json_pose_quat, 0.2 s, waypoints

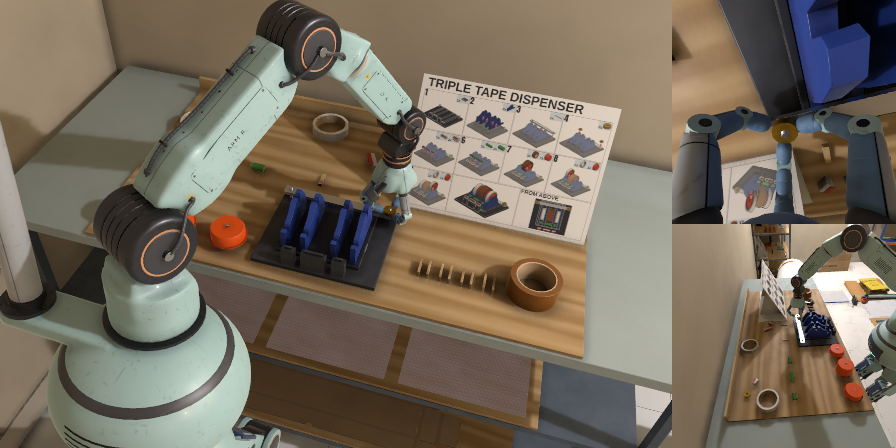R 459 -277 40, 0 0 -100, 70 71 0, 30, tips 0 -24 132, 20 12 132, -18 11 131. Base. Camera -612 -478 1035, 69 21 -69, 32 -95 3
{"arm": {"position": [0.459, -0.277, 0.040], "rotation": [0.002, 0.381, 0.925, -0.001], "gripper": 0.030, "thumb": [0.000, -0.024, 0.132], "index": [0.020, 0.012, 0.132], "middle": [-0.018, 0.011, 0.131]}, "base": [0.000, 0.000, 0.000]}

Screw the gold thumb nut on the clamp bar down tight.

{"arm": {"rotation": [0.002, 0.583, 0.813, -0.001], "gripper": 0.032, "index": [0.021, 0.013, 0.133], "middle": [-0.021, 0.013, 0.132]}}
